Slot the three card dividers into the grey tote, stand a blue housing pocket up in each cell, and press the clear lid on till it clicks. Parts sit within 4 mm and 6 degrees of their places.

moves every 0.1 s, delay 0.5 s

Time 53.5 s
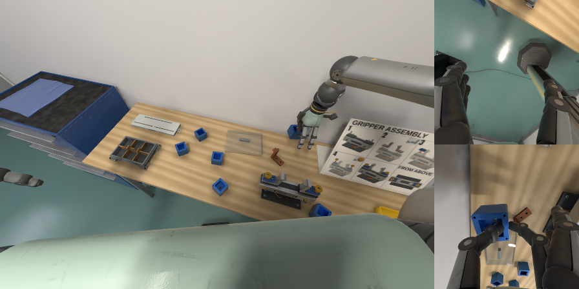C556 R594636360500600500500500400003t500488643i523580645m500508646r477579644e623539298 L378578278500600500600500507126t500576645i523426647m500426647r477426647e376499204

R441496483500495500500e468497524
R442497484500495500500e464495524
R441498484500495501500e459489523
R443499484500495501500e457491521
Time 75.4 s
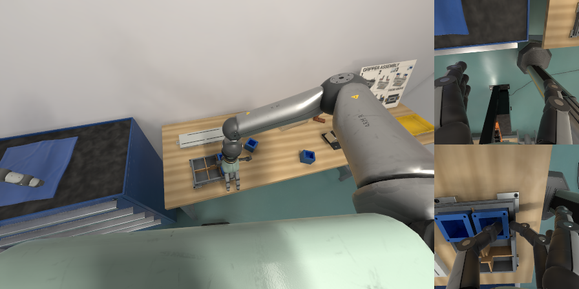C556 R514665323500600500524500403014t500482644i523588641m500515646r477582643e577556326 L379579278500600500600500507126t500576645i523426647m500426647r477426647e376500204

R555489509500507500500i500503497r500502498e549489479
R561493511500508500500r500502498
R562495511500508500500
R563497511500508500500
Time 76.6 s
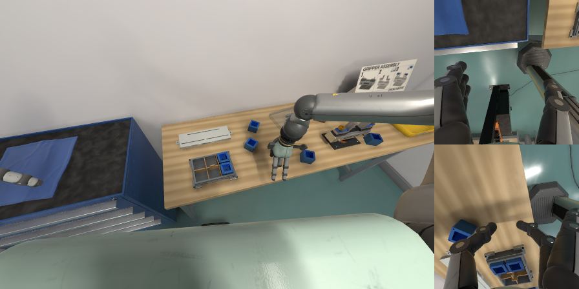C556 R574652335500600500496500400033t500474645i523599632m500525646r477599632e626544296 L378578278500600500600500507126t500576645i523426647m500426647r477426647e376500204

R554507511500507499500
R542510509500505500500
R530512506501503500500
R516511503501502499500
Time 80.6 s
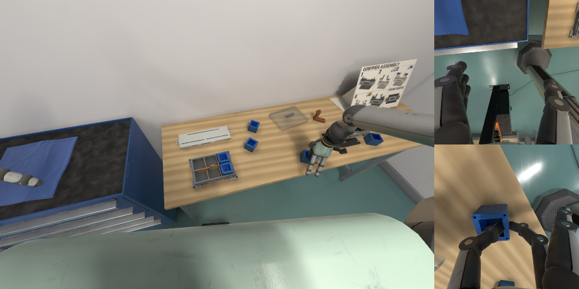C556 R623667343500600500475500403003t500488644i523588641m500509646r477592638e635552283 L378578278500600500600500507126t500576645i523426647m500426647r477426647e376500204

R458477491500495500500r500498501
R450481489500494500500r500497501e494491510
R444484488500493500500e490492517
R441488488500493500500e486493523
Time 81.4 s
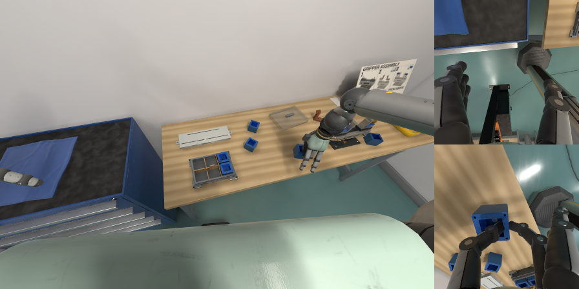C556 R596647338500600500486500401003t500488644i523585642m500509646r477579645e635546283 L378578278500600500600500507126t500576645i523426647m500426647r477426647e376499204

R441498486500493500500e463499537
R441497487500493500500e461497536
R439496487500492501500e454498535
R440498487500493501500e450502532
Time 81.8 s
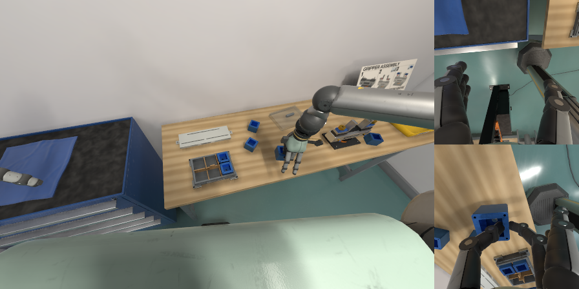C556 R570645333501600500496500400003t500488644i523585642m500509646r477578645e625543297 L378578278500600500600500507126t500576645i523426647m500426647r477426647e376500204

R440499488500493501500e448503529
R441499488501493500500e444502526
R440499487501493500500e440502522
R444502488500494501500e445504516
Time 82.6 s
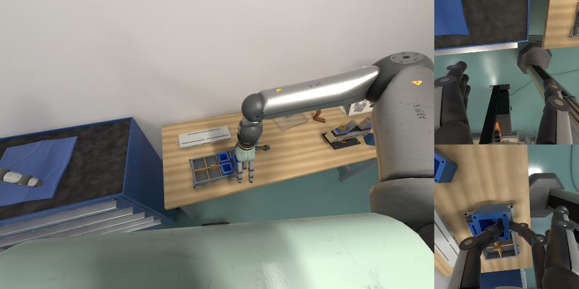C556 R520645323501600500517500401003t500488644i523585642m500509646r477578645e583544325 L379578278500600500600500507126t500576645i523426647m500426647r477426647e377500204

R498509499
R501504499501500500500
hold
hold
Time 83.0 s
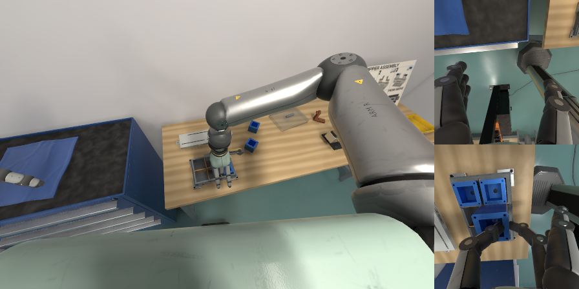C556 R500649320501600500523499403003t500488644i523585642m500509646r477578645e565549328 L379579278500600500600500507126t500576645i523426647m500426647r477426647e377500204

hold
hold
R502499499
R503499499
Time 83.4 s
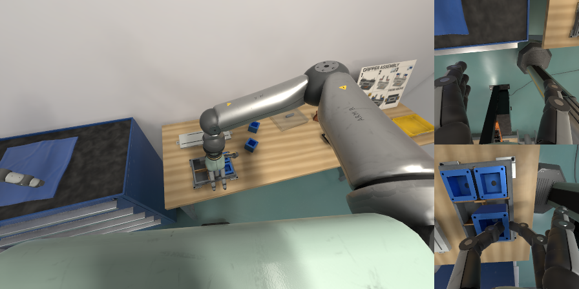C556 R498653319501600500524499403003t500488644i523586642m500509646r477578645e563551328 L379579278500600500600500507126t500576645i523426647m500426647r477426647e376500204

R503499499
hold
hold
R502501499501500501500
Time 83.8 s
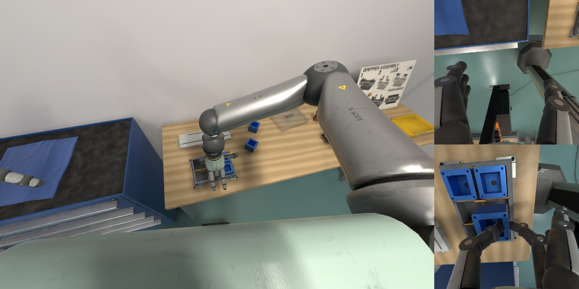C556 R498653319501600500524500403003t500488644i523586642m500509646r477578645e564551328 L379579278500600500600500507126t500576645i523426647m500426647r477426647e377500204

R502504499
R502509499
R501512499
R501512498
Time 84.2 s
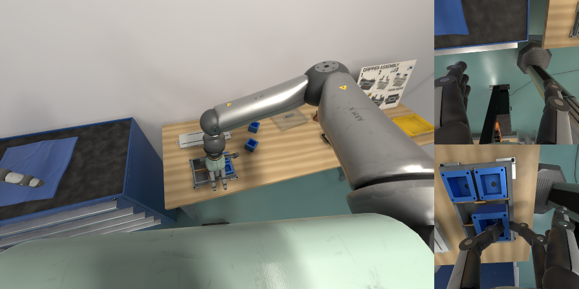C556 R498653319501600500524500403003t500488644i523586642m500509646r477578645e564551328 L379579278500600500600500507126t500576645i523426647m500426647r477426647e376500204

R501509499
R501506499
R501503498
R501501499
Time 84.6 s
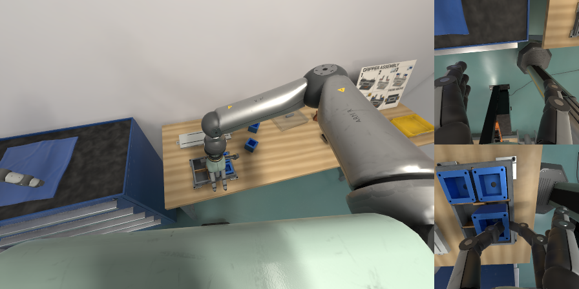C556 R499657319500600500524500403003t500488644i523586642m500509646r477578645e564554328 L379579278500600500600500507126t500576645i523426647m500426647r477426647e376500204

hold
hold
R501498499
hold
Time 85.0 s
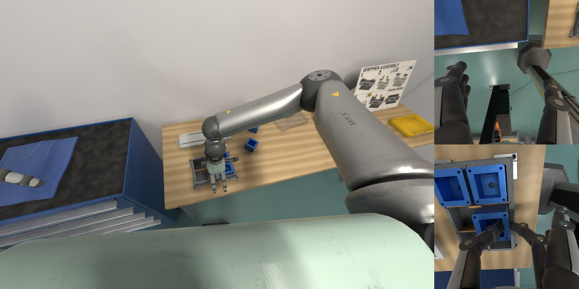C556 R499661319500600500524500403003t500488644i523586642m500509646r477578645e564556328 L379579278500600500600500507126t500576645i523426647m500426647r477426647e377500204

hold
R501498499
hold
R500498499
hold
R501498499
hold
R501500499
R501504499
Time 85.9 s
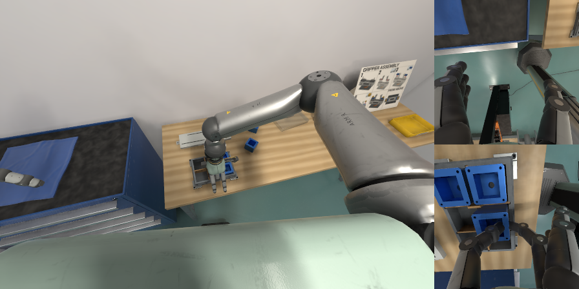C556 R498661319500600500524500403003t500488644i523586642m500509646r477578645e563556328 L379579278500600500600500507126t500576645i523426647m500426647r477426647e376500204

R502508499
R502510500
R501509500
R501506499
R501503499
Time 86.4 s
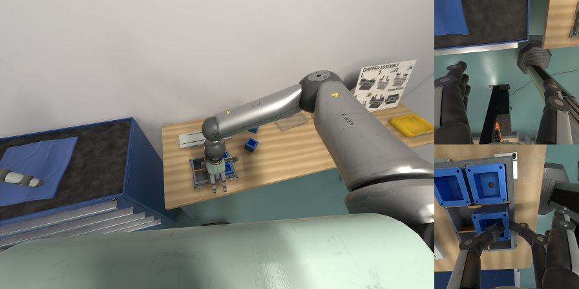C556 R498662319500600500524500403003t500488644i523586642m500509646r477578645e563557328 L379579278500600500600500507126t500576645i523426647m500426647r477426647e376500204

R501502499
R500501499
Rt500529481m500457468
hold
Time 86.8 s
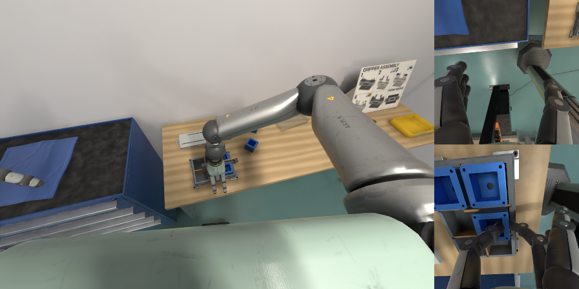C556 R499666319500600500524500403003t500488644i523586642m500509646r477578645e563560328 L379579278500600500600500507126t500576645i523426647m500426647r477426647e376500204

hold
R501501498499500500500t500516492i500501499m500475487
Rt500499500i500501500m500499500
Rm500501500
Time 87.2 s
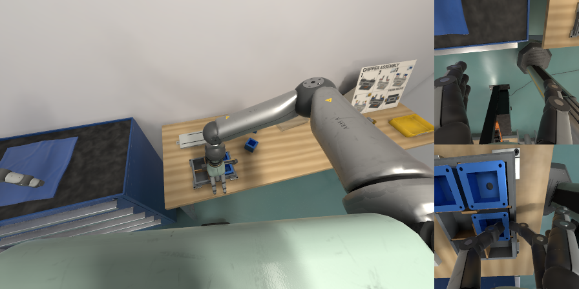C556 R499667320500600500524500403002t500488644i523586642m500509646r477578645e563560328 L379579278500600500600500507126t500576645i523426647m500426647r477426647e376500204

Ri500501499
R501500498t500501499m500502500
R501499499t500500499m500502501r500502499
R501495499t500496500m500507501r500503499
R501490499t500491500i500509494m500513501r500513493
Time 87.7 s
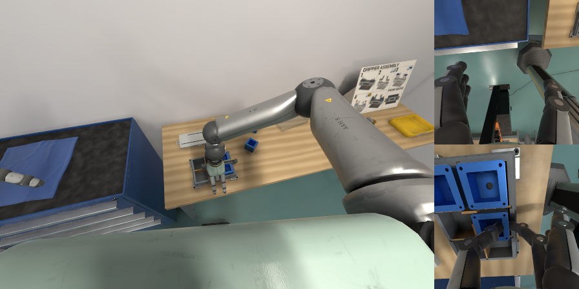C556 R499667320500600499524499403005t500486644i523585642m500509646r477578645e563560328 L379579278500600500600500507126t500576645i523426647m500426647r477426647e376500204

R502484499t500486500i500513491m500514500r500514492
R504481501501502500500t500491500m500509500r500516490e503486501
R509480507500505500500t500496500i500508493r500513491e509483501
R515481514500508500500i500505495r500509493e517486499
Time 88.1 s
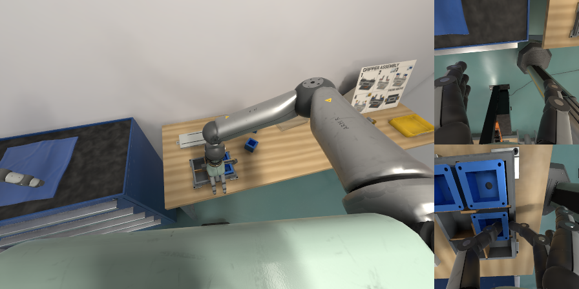C556 R499666319500600499524499403010t500484644i523586642m500512646r477579644e563560328 L379579278500600500600500507126t500576645i523426647m500426647r477426647e376500204

R522485519500511500500e523491498
R528489525500514500500r500503498e528492496
R536493530500518500500i500507494e533494495
R540491536500520500500
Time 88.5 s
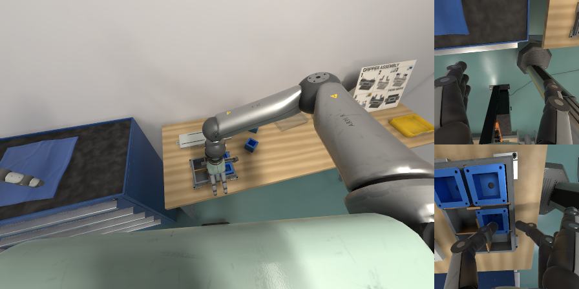C556 R499660320500600500522500402032t500474644i523598634m500524646r477595635e565554328 L379579278500600500600500507126t500576645i523426647m500426647r477426647e377500204

R545496539500522500500i500504496
R547499541500523500500
R546501539500523500500
R543501537500522500500
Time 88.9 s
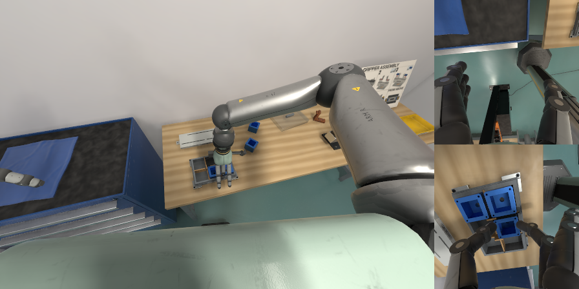C556 R512653332500600500500500400033t500474644i523598633m500524646r477601630e578550326 L379578278500600500600500507126t500576645i523426647m500426647r477426647e377500204

R538504534501519499500
R532508528501516499500
R523511520500512500500
R516511514500507500500
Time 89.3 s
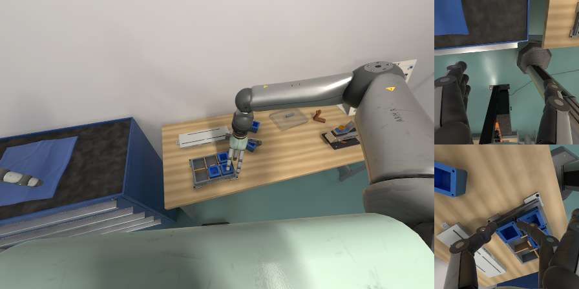C556 R528652347500600499471499404033t500474644i523602630m500524646r477602629e592549322 L379578278500600500600500507126t500576645i523426647m500426647r477426647e376500204

R509509507501503500500
R504507501
R501503499
hold
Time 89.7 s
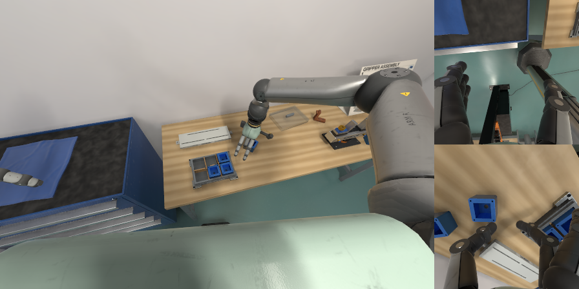C556 R545656362500600499444499417033t500474644i523602629m500524646r477602629e596552320 L379578278500600500600500507126t500576645i523426647m500426647r477426647e376500204

hold
hold
R501505499500501500500t500502500m500497500
R501511499t500504500m500495500e495504502
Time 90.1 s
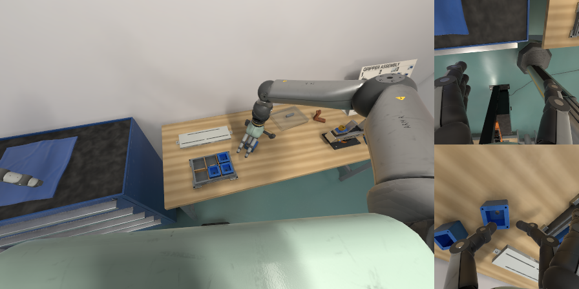C556 R547659364500600500442500419033t500474644i523602629m500524646r477602629e596554320 L379578278500600500600500507126t500576645i523426647m500426647r477426647e376500203

R501516498
R500516499t500504500m500495500
R500513499t500504500m500495500
R501507499t500504500m500495500
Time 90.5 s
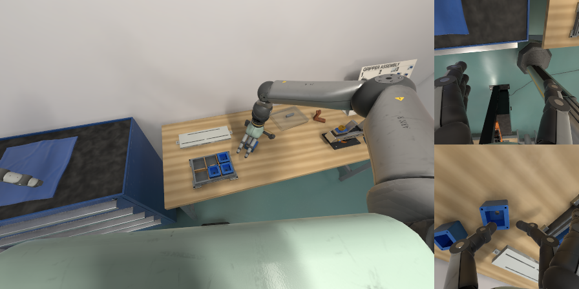C556 R547660364500600500441500419032t500474644i523602629m500524646r477602629e596554320 L379578278500600500600500507126t500576645i523426647m500426647r477426647e376500204

R501503499t500504500m500495500
R501501499t500504500m500495500
Rt500504500m500495500
R501499499t500504500m500495500
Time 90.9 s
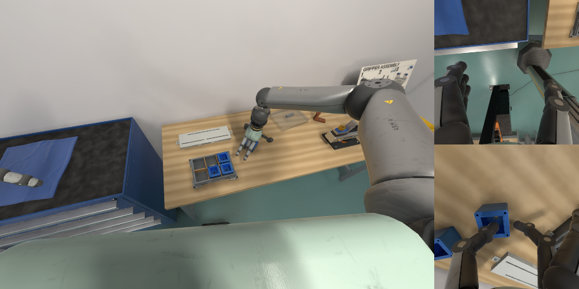C556 R546667364500600500441500419020t500479644i523602629m500517646r477602629e594558321 L379578278500600500600500507126t500576645i523426647m500426647r477426647e376500204

Rt500504501m500495500
Rt500504501m500500499
Rt500504500m500501499
Rt500507497i500499501m500486494r500499501
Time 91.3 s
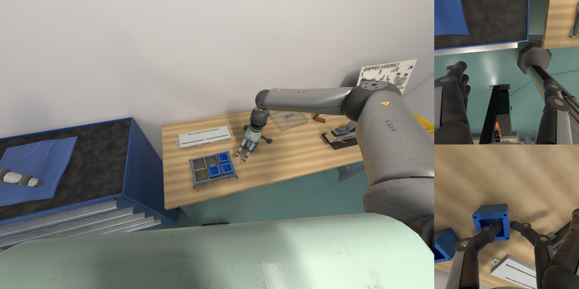C556 R547668364500600500441500419012t500483644i523602629m500512647r477602629e593558321 L379578278500600500600500507126t500576645i523426647m500426647r477426647e376500204

Rt500518490i500497503m500468482r500495504
Rt500528482i500494505m500455468r500494505
Rt500530481i500494505m500456466r500494505
Ri500494505m500457467r500494505
R500496499i500494505r500493505
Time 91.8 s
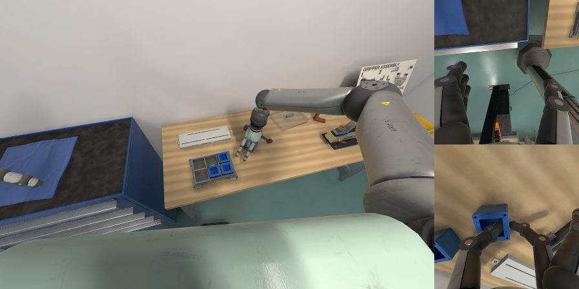C556 R547668364500600500441500419006t500487645i523602629m500511646r477602629e593558321 L379578278500600500600500507126t500576645i523426647m500426647r477426647e376500204

R500492498i500493505r500493505
R499485498i500493504r500493504
R498479497500499500500i500493504r500493504
R493475493500496500500i500493504r500493504
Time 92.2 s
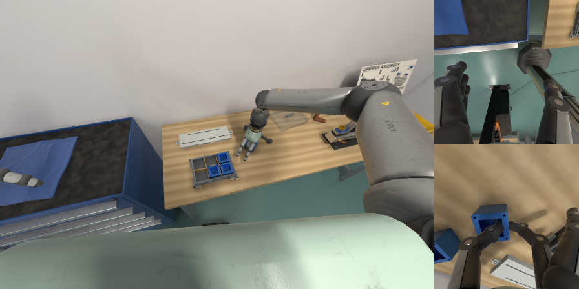C556 R547668364500600500441500419003t500488644i523595635m500508645r477595636e593558321 L379578278500600500600500507126t500576645i523426647m500426647r477426647e376500203

R488473490500493499500i500493504r500493504
R483475485500491499500i500493503r500494503
R477478481500489500500
R471482476500487500500i500496502r500497501e489488505
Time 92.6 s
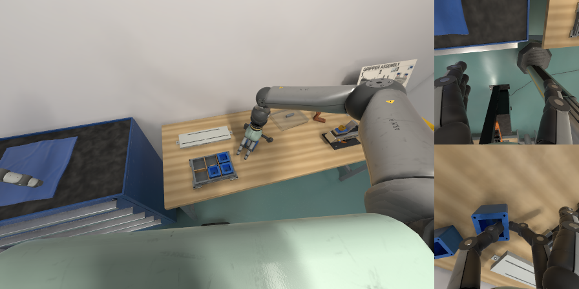C556 R545661363500600500442500418003t500488644i523587640m500508645r477586641e595555320 L379578278500600500600500507126t500576645i523426647m500426647r477426647e376500203

R465485473500486500500e482490507
R460487469500485500500e476494508
R456489466500484500500e472495509
R454491463500483500500e468495510
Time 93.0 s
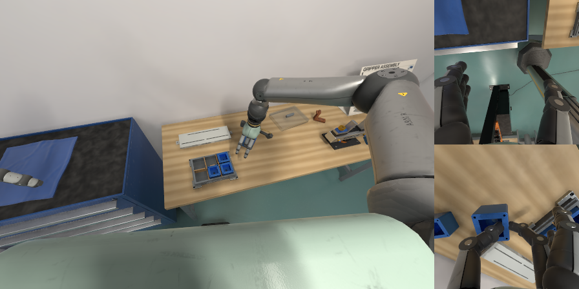C556 R538652358500600500453500412003t500488644i523580644m500508645r477580644e594550321 L379578278500600500600500507126t500576645i523426647m500426647r477426647e376500203

R454493463500483500500
R452496463500482500500e455493508
R452499463500482501500e449489505
R456499465500483501500e452493502
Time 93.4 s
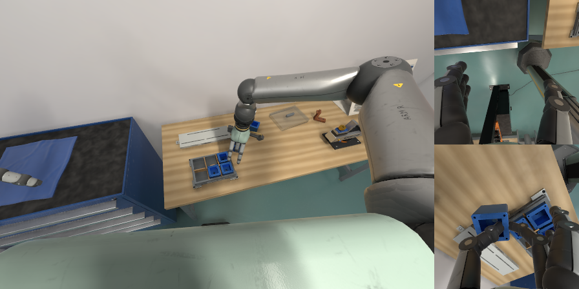C556 R518646343500600500477500403003t500488644i523578645m500508645r477578645e585545324 L379577278500600500600500507126t500576645i523426647m500426647r477426647e377499203

R461502466500484500500e457501501
R467507470500486500500e460507499
R474511478500490501500
R484516485500494501500
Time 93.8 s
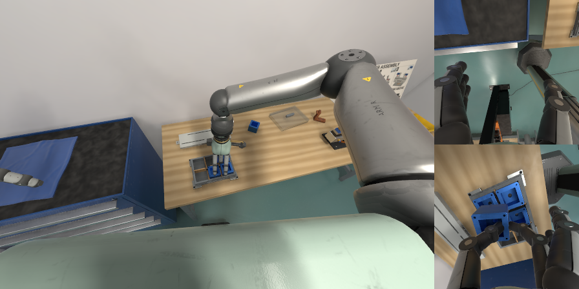C556 R497645327500600500504500400003t500488644i523578645m500508645r477578645e566543328 L379578278500600500600500507126t500576645i523426647m500426647r477426647e377500204

R492517493500497501500
R498513498
R501509499t500530481m500458469
R501504499
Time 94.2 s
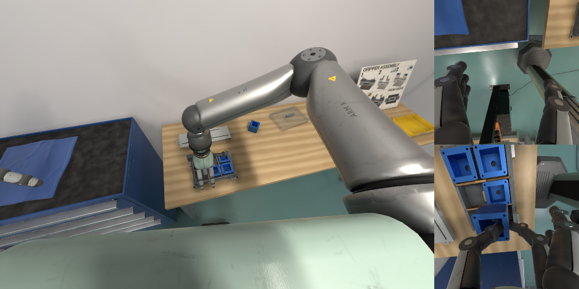C556 R484650316501600500523499403003t500488644i523578645m500508645r477578645e550545328 L379578278500600500600500507126t500576645i523426647m500426647r477426647e377500204

hold
R501498499501500500500
hold
hold
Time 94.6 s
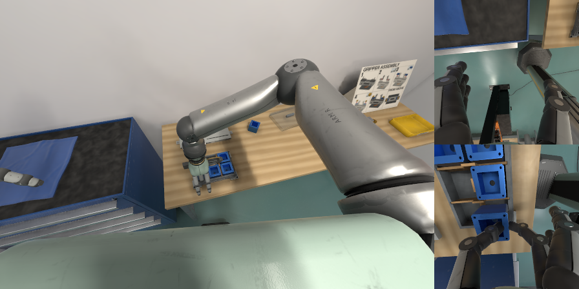C556 R482656315500600499524499403003t500488644i523578645m500508645r477578645e546550327 L379578278500600500600500507126t500576645i523426647m500426647r477426647e377500204

R502500499501500501500
R504503499502500501500
R504505499
R502506499
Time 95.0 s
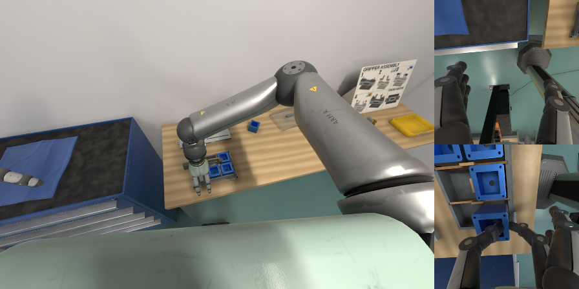C556 R482656315500600500524500403003t500488644i523578645m500508645r477578645e546550327 L379578278500600500600500507126t500576645i523426647m500426647r477426647e377500204

R502505499
R502503499
R501501499
hold
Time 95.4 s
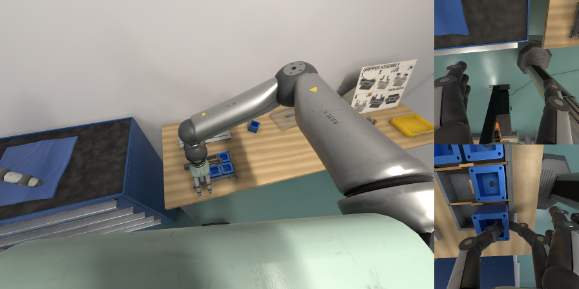C556 R483658315500600501524502403003t500488644i523578645m500508645r477578645e547551327 L379578278500600500600500507126t500576645i523426647m500426647r477426647e377500204

hold
R501503499500500501500
R500507499
R501509499
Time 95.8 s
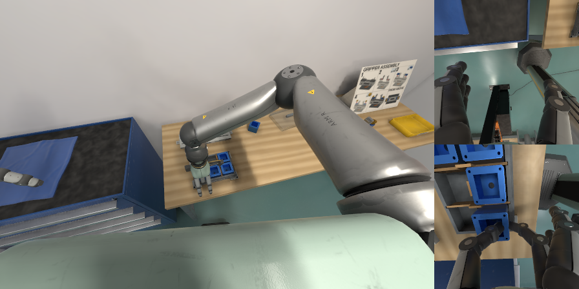C556 R483660315500600501524501403003t500488644i523578645m500508645r477578645e547553327 L379578278500600500600500507126t500576645i523426647m500426647r477426647e377500204

R501509500
R501507499
R501505498
R501503499
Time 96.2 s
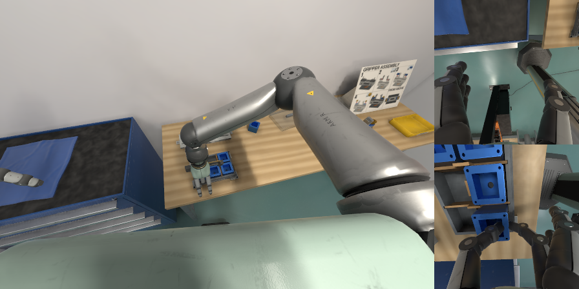C556 R483662315499600501524501403003t500488644i523578645m500508645r477578645e547554327 L379578278500600500600500507126t500576645i523426647m500426647r477426647e377500204

R501501499
R501500499
hold
hold
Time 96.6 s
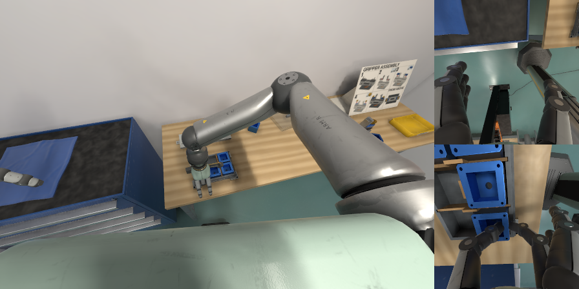C556 R483666315499600501524501403003t500488644i523578645m500508645r477578645e546557327 L379578278500600500600500507126t500576645i523426647m500426647r477426647e377500204

R501501499t500516492m500476488
R501502499t500501500m500499500
R501501500t500499500m500500501
R501501500500500501500m500501500
R501500499t500501499m500501500
R501499499t500500499m500502500
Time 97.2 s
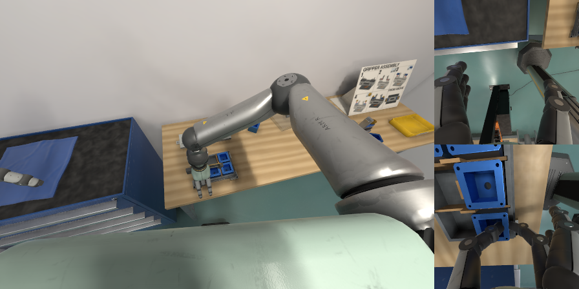C556 R483666315499600501524501403003t500488644i523578645m500508645r477578645e546557327 L379578278500600500600500507126t500576645i523426647m500426647r477426647e377500204

R501494499t500496499i500502499m500506500r500502499
R501487499t500491500i500513493m500512501r500512494
R501474499t500487500i500514492m500514501r500514492
R502461499t500491501i500514492m500510501r500514492e503472501 Le499500503
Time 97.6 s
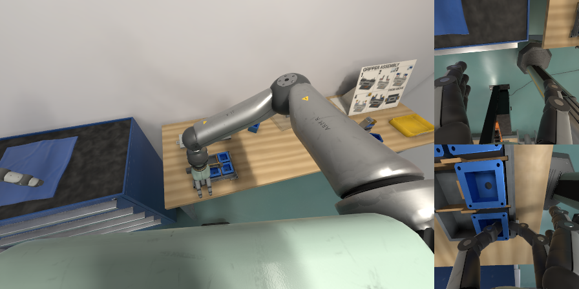C556 R483666316498600501524501403007t500485645i523578645m500509646r477578645e547557327 L379578278500600500600500507126t500576645i523426647m500426647r477426647e377500204

R502448499t500496500i500513491r500513491
R502441499i500511492r500511492e506459498
R500435499i500506495r500507494e504448494
R499435498i500504496e502447490
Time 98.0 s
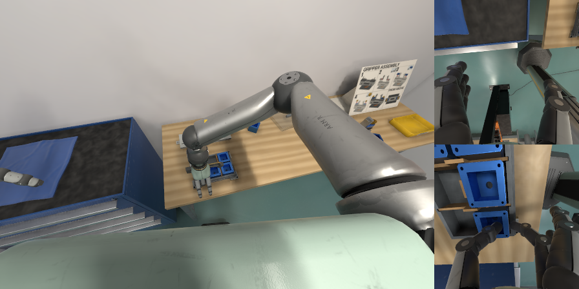C556 R483663315498600501524501403019t500480644i523584642m500517646r477584642e548554327 L379578278500600500600500507126t500576645i523426647m500426647r477426647e377500204

R500438498e504446486
R501441498r500503497e504449483
R502450499
R502462499
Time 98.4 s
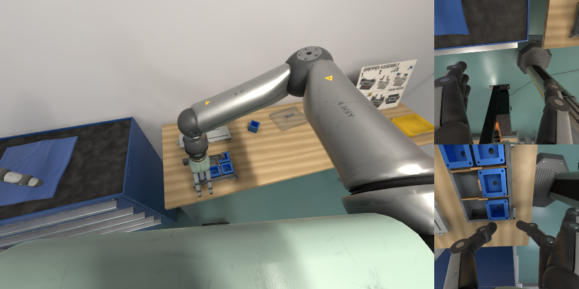C556 R483639315498600501524502403033t500474645i523599632m500524647r477600632e551534327 L379578278500600500600500507126t500576645i523426647m500426647r477426647e377500204

R502477500e502484492
R501488500e499487493
R501495499
R501498499
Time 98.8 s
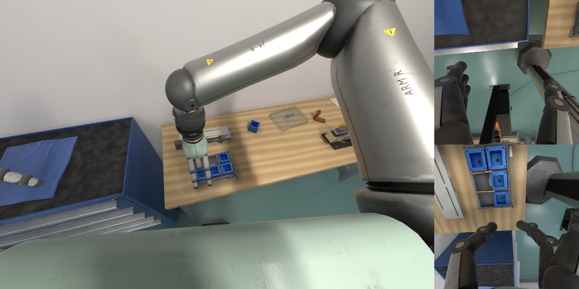C556 R483611315498600502524502403033t500474644i523602629m500525647r477600632e554514321 L379578278500600500600500507126t500576645i523426647m500426647r477426647e377500204

R501499499
hold
hold
B501497499
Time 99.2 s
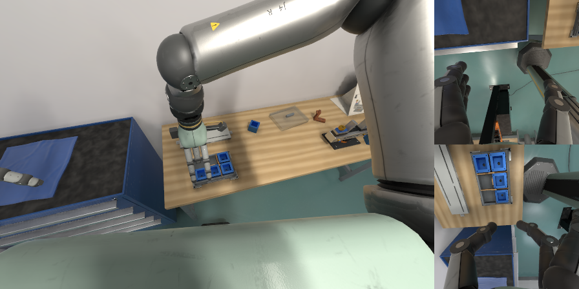C556 R483604315498600501524502403033t500474644i523602629m500525647r477600632e555508318 L379578278500600500600500507126t500576645i523426647m500426647r477426647e377500204

B502492499
B503485498
B504479497
B505472496
B507467496
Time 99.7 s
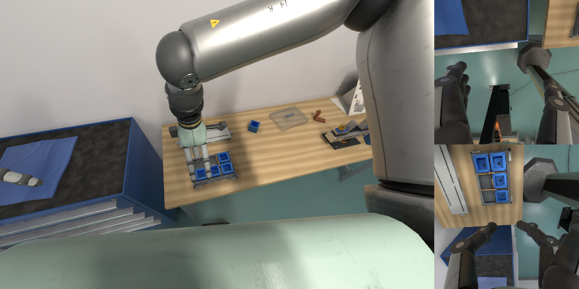C556 R483604315498600501524501403033t500474644i523602629m500525647r477600632e555508318 L379578278500600500600500507126t500576645i523426647m500426647r477426647e377500204

B508462495
B509457495
B510452494
B511447493
